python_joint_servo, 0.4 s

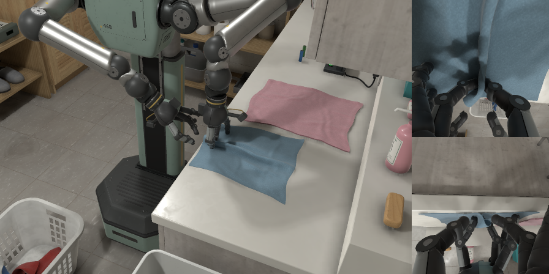R joints 95 -14 -108 88 -21 0 4, 351 385 925, -10 76 -65, -99 -16 -4, 33, tips 0 -26 145, 23 101 131, 0 25 146, -23 99 133. L joints 4 113 -15 129 -66 11 -49, 347 456 918, 3 0 -100, 100 6 3, 0, tips 0 9 145, 23 -77 145, 0 -8 146, -23 -78 145. Torso joints 682. Camera 1322 825 1759, -73 -30 -62, -40 92 3
right.servo_j([1.658, -0.252, -1.890, 1.534, -0.365, -0.003, 0.078])
right.gripper.move(0.033)
right.move_thumb(0.000, -0.026, 0.145)
right.move_index(0.023, 0.101, 0.131)
right.move_middle(0.000, 0.025, 0.146)
right.move_ring(-0.023, 0.099, 0.133)
left.servo_j([0.077, 1.980, -0.267, 2.255, -1.148, 0.186, -0.854])
left.gripper.move(0.000)
left.move_thumb(0.000, 0.009, 0.145)
left.move_index(0.023, -0.077, 0.145)
left.move_middle(0.000, -0.008, 0.146)
left.move_ring(-0.023, -0.078, 0.145)
torso.move(0.682)

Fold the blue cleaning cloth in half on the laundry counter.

right.servo_j([1.658, -0.251, -1.890, 1.536, -0.365, -0.004, 0.078])
right.gripper.move(0.034)
right.move_thumb(0.000, -0.027, 0.145)
right.move_index(0.023, 0.104, 0.128)
right.move_middle(0.000, 0.025, 0.147)
right.move_ring(-0.023, 0.103, 0.128)
left.servo_j([0.087, 1.987, -0.267, 2.258, -1.153, 0.198, -0.853])
left.move_thumb(0.000, -0.015, 0.133)
left.move_middle(0.000, 0.025, 0.127)
